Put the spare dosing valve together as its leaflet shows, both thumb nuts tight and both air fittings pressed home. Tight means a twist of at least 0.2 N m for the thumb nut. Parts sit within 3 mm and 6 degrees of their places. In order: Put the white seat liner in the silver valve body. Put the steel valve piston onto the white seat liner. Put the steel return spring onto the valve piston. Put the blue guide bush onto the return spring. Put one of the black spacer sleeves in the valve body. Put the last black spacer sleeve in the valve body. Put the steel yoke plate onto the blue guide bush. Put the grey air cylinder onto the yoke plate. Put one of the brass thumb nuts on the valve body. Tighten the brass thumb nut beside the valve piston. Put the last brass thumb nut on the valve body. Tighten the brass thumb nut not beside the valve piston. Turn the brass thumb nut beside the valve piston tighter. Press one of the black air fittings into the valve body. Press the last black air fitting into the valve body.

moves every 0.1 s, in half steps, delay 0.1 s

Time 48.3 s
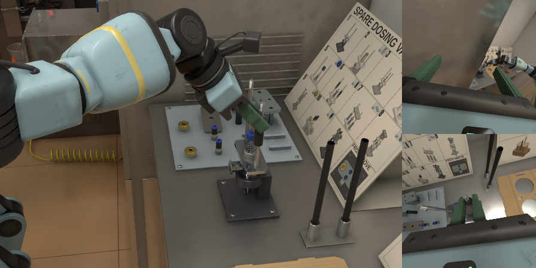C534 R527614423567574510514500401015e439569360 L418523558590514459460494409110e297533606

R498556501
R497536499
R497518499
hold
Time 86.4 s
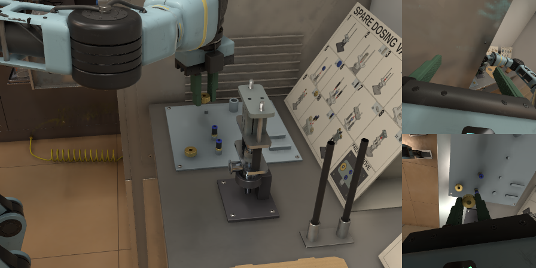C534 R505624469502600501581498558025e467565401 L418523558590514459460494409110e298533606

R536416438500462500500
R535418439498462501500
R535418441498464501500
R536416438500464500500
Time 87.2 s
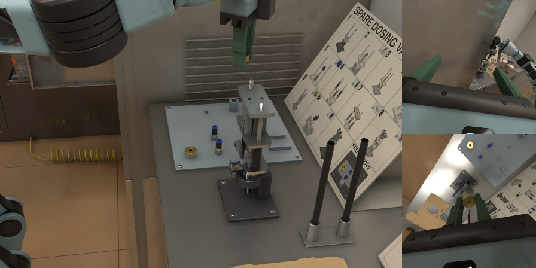C534 R521587442501600502537498593025e463550393 L418523558590514459460494409110e297533606

R535418441500462500500
R535420441499462498500
R534436442499462498500
R530460448497462499500
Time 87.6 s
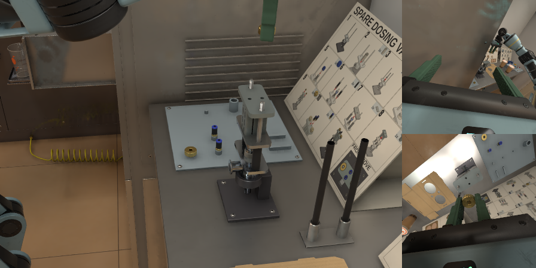C534 R529570429500600503510497600025e463543397 L418523558590514459460494409110e297533606

R522520464498468501500
R513576484500472500500
R506602493500478500500
R501598497500482500500
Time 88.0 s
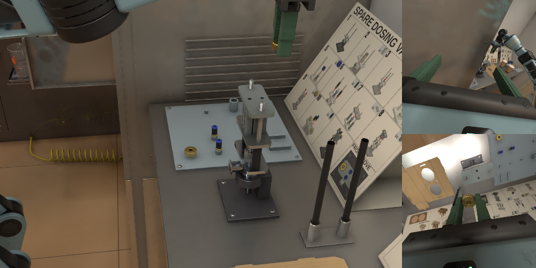C534 R532582424500600502488498599025e463549394 L418523558590514459460494409110e297533606

R498580501500486500500
R498554501502490499500
R500526500
hold
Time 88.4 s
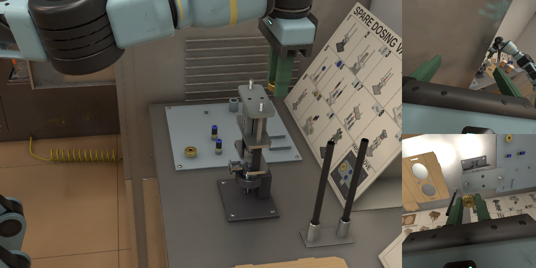C534 R532595423500600502480498598025e463555391 L418523558590514459460494409110e297533606

hold
R484500498497500499500
R470502496495500498500
R473506494
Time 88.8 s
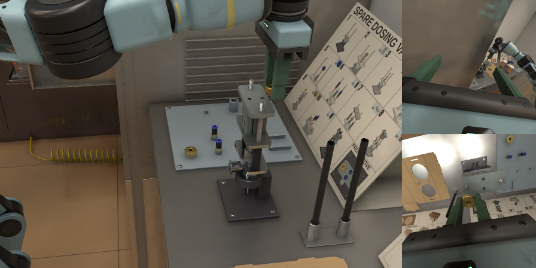C534 R529595423501600500480500598025e461555387 L418523558590514459460494409110e298533606

R483510496
R493514499
R500514500
R502514499
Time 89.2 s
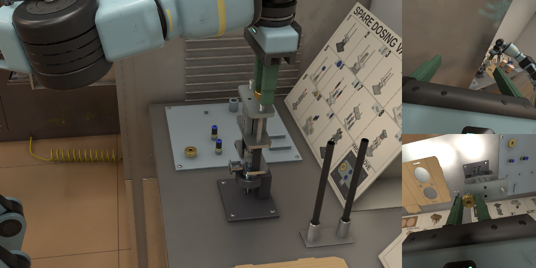C534 R526598423501600500480500598025e460556385 L418523558590514459460494409110e297533606

R500512500
R500512500
R500512500e499498498
R500508500
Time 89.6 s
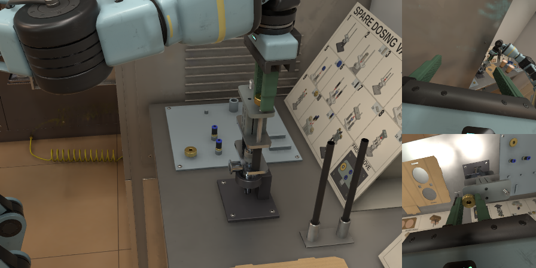C534 R527601423501600500480500598025e460557385 L418523558590514459460494409110e297533606

hold
hold
R500500500499546498500
R500500500497590499500
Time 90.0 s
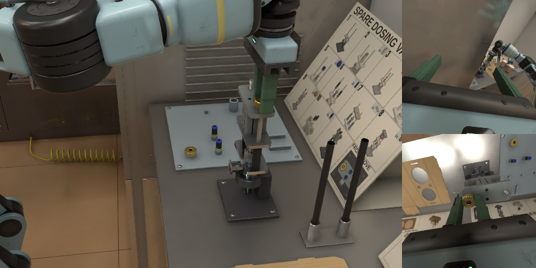C534 R527601423501600500493500600025e460557384 L418523558590514459460494409110e297533606

R500500500498606501500
R500500500498606501500
R500500500497608499500
R500500500497608499500e501496502
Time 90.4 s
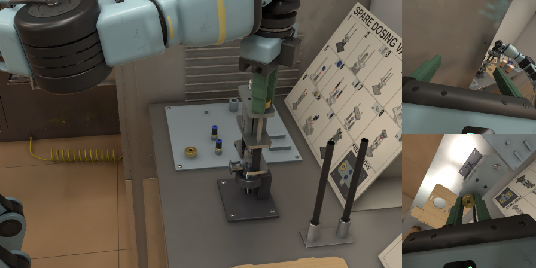C534 R526601422500600499567500574025e460557385 L418523558590514459460494409110e298533606

R500500500497608499500
R501500502500608500500
R501500502500608500500
R501500502499608498500e503494503
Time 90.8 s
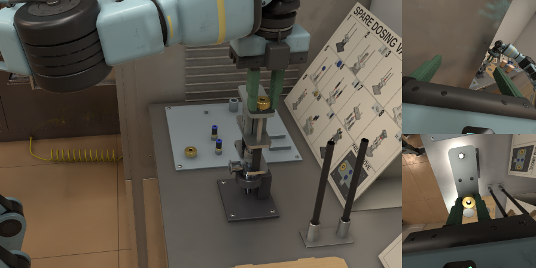C534 R526601422500600499600500503025e460557385 L418523558590514459460494409110e298533606

R501500502497608499500
R501500502500606500500
R503498503500608500500
R503498503499608498500
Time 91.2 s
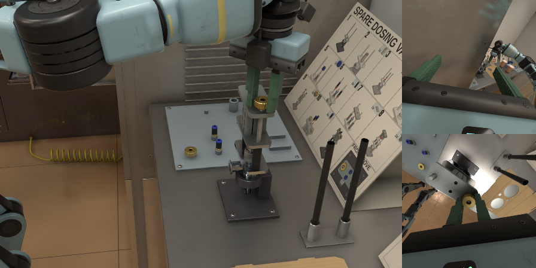C534 R526601422499600499571501430025e460557385 L418523558590514459460494409110e298533606

R503498503499608498500
R503498501499608498500e499494498
R503498501499608498500
R504498500497608499500
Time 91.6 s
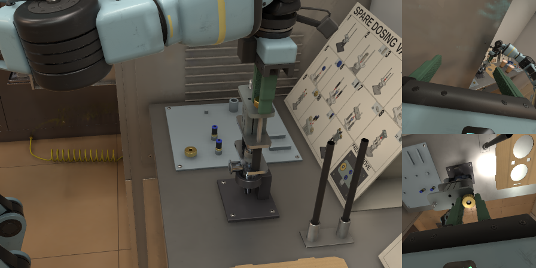C534 R526601423499600501498501400025e460556385 L418523558590514459460494409110e298533606

R504498500497608499500
R504498500497608499500
R504498500497606499500
R504498498497608499500e497492499
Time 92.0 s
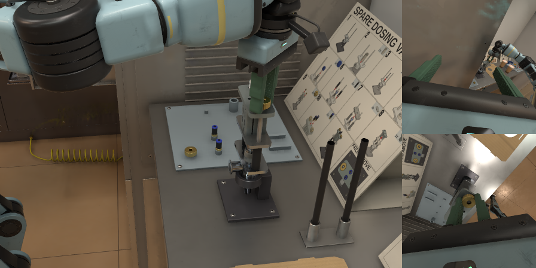C534 R526601423499600501427500432025e460557385 L417523558590514459460494409110e298533606

R504498498497608499500
R504498498497608499500
R504498498497608499500
R504498498497608499500
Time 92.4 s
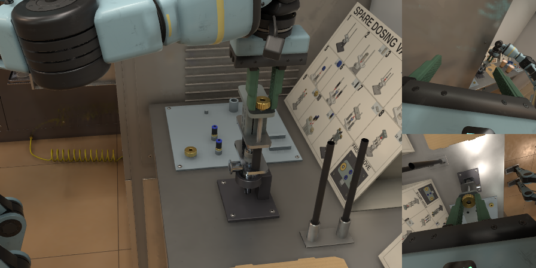C534 R526601423500600501400500506025e460556384 L418523558590514459460494409110e297533606

R502498499497608499500
R501498497499602498500
R501498497499564498500
hold
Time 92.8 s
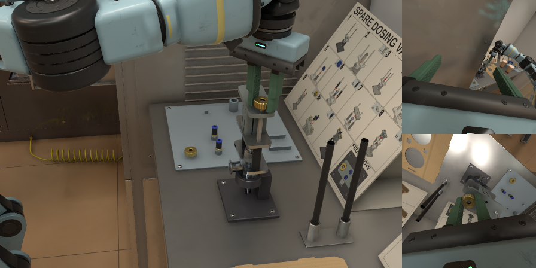C534 R526601423501600501425500566025e460556384 L418523558590514459460494409110e297533606

hold
R502498499500500500500
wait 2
R501498497500500500510
R501498497500500500509
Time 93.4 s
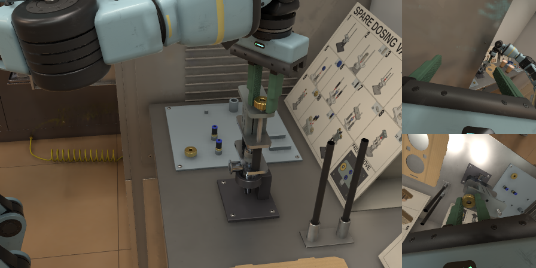C534 R526601423501600501427500568031e460556384 L418523558590514459460494409110e297533606

R500500500
hold
R498500501500492500500
R500500500500454500500e497492499
